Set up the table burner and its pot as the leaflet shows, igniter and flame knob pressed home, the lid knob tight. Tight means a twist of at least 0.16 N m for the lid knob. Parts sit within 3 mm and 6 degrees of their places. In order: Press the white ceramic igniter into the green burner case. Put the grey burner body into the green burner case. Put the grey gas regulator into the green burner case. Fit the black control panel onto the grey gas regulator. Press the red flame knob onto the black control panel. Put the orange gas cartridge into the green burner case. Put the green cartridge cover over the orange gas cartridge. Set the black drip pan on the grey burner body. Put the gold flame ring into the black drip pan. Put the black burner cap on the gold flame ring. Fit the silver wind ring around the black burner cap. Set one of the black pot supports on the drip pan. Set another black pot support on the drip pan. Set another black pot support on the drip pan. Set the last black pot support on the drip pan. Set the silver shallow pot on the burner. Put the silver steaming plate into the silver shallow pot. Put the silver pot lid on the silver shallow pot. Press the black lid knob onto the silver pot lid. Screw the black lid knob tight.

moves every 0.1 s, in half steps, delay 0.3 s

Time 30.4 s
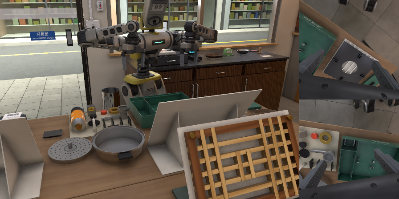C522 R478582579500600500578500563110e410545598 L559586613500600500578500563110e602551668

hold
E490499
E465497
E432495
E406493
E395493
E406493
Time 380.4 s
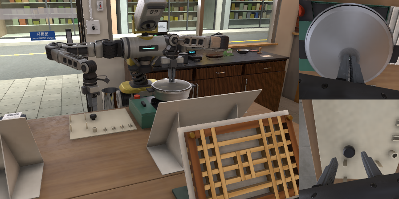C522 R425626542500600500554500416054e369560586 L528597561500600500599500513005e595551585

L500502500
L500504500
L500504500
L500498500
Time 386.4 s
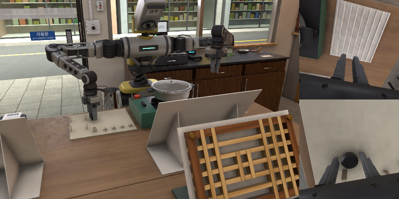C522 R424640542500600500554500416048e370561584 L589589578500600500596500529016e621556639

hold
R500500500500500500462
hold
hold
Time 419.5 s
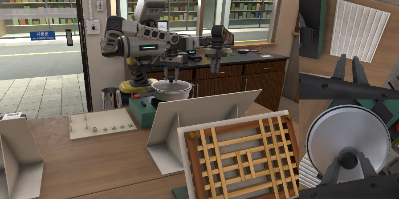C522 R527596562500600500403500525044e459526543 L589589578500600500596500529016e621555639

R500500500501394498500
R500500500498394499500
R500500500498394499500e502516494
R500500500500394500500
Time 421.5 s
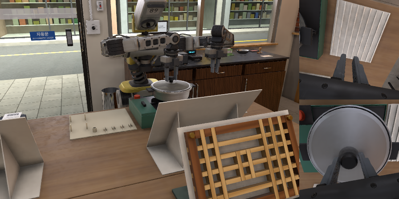C522 R527596562500600500581500558044e460547536 L589589578500600500596500529016e621555639

R501498498500416500500
R501500498500440500500
R500502500500468500500
hold
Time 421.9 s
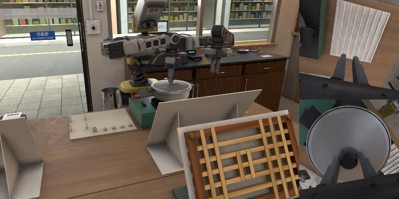C522 R527596562500600501516499599044e461550536 L589589578500600500596500529016e621555639

hold
hold
hold
R500500500500500500460
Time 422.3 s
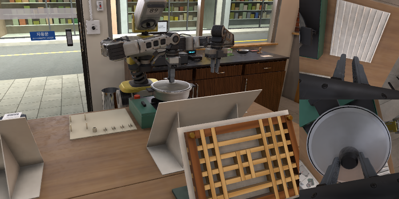C522 R527596562500600501487499599044e461551536 L589589578500600500596500529016e621555639

R500500500500500500460
R500500500500500500460
hold
hold
hold
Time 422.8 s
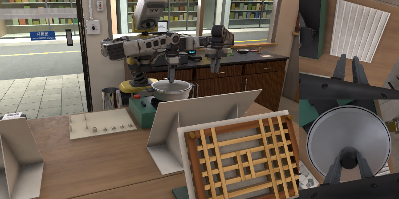C522 R527596562500600501487499599035e461551536 L589589578500600500596500529016e621555639

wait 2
R500500500500510500500
R500502500500530500500
R500502500500554500500
R500504500500576500500
R500504500500588500500
R500504500500592500500
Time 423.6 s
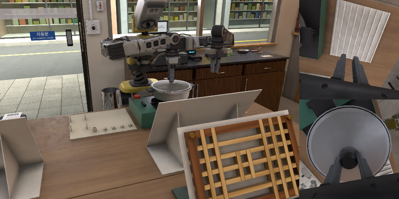C522 R527596562500600501498499600035e461551536 L589589578500600500596500529016e621555639

R500504500500594500500
R500504500500594500500
R500502500500594500500
R500502500500594500500
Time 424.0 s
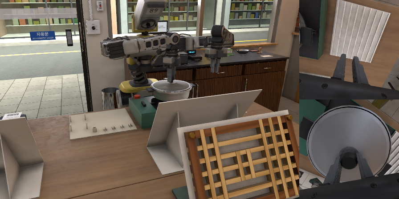C522 R527596562500600500549499587035e460550536 L589589578500600500596500529016e621555639

R500504500500594500500
R500504500500594500500
R500502500500594500500
R500502500500594500500
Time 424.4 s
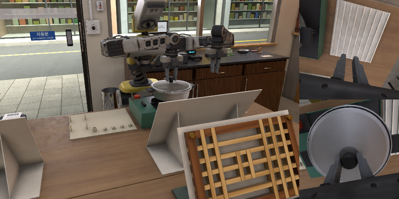C522 R527596562500600500594499534035e460548536 L589589578500600500596500529016e621555639

R500504500502594501500
R500504500502594501500
R500502500500594500500
R500502500499592502500
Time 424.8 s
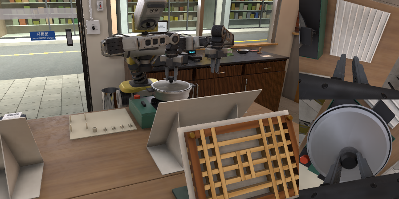C522 R527596562501600500590499456035e460545536 L589589578500600500596500529016e621555639

R500504500502592501500
R500504500502594501500
R500504500502594501500
R500502500502594501500
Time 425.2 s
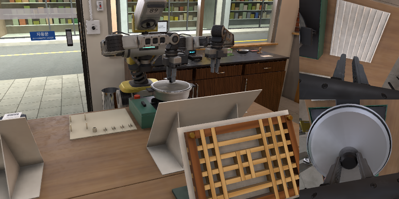C522 R527596562500600500548500412035e460543537 L589589578500600500596500529016e621555639

R500502500502594501500
R500504500502594501500
R500504500502594501500
R500504500502594501500
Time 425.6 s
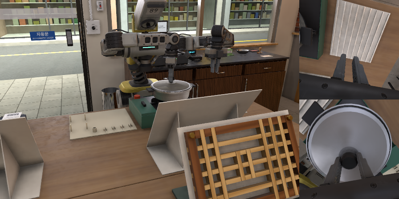C522 R527596562500600500471500404035e459540537 L589589578500600500596500529016e621555639

R500502500502594501500
R500502500500594500500
R500504500500594500500
R500504500500594500500
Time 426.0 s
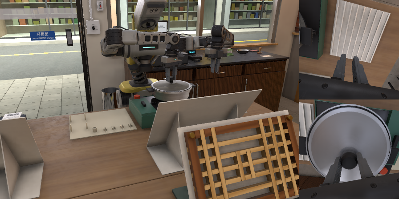C522 R527596562500600500421500439035e459536538 L589589578500600500596500529016e621555639

R500502500500594500500
R500502500500592500500
R500504500500592500500
R500504500500594500500
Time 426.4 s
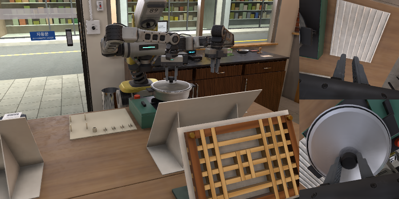C522 R527596562500600500401500514035e459533540 L589589578500600500596500529016e621555639

R500502500500584500500
R500502500500564500500
R500502500500540500500
R500502500500518500500
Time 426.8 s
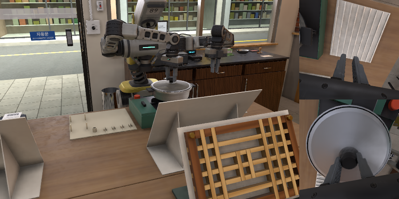C522 R527596562500600500434500575035e459528542 L589589578500600500596500529016e621555639

hold
hold
R500500500500500500514e501492504
R500498500500500500509
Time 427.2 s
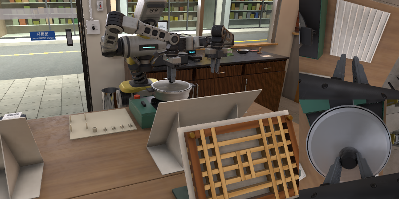C522 R527596562500600500462500593035e460520546 L589589578500600500596500529016e621555639

Re502490507
R500498500500494500500
R500498500500476500500
R500500500500454500500
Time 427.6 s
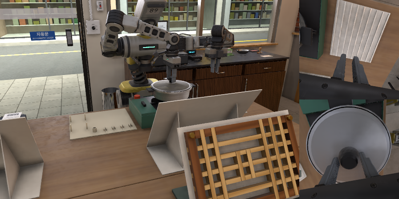C522 R527596562500600500463500593044e460519547 L589589578500600500596500529016e621555639

R500500500500426500500
R502500501501404498500
R500500500500396500500
R500500500500394500500
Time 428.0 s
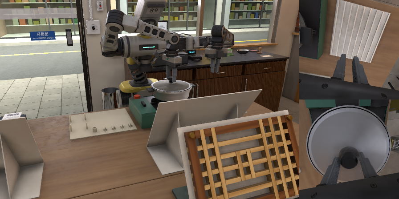C522 R527596562500600500446499584044e460519547 L589589578500600500596500529016e621555639

R500500500500394500500
R500502500500394500500
R500502500500394500500
R500500500501394498500
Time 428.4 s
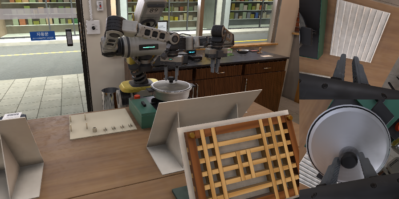C522 R527595562500600500406500534044e459526543 L589589578500600500596500529016e621555639

R500498500501394498500
R500500500500394500500
R500500500498394499500
R503500499500394500500
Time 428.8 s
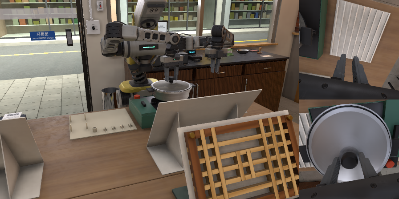C522 R527596562500600501415500447044e459532540 L589589578500600500596500529016e621555639

R501500498500394500500
R500502500500394500500e499514496
R497502501500394500500
R500500500500394500500
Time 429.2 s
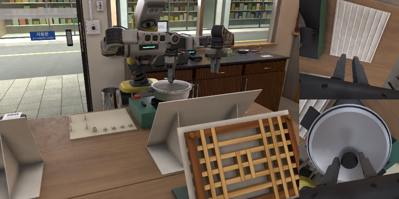C522 R528595562500600500479500402044e459537538 L589589578500600500596500529016e621555639

R500498500500394500500
R500500500500394500500
R500500500500394500500
R500498500500394500500
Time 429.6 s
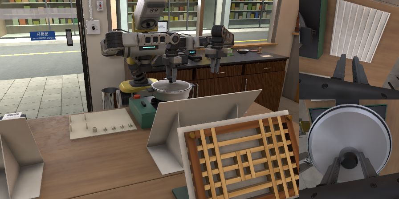C522 R527596561500600500556500417044e460540537 L589589578500600500596500529016e621555639

R500498500500394500500
R500502500500394500500
R500502500500394500500
R500502500500394500500
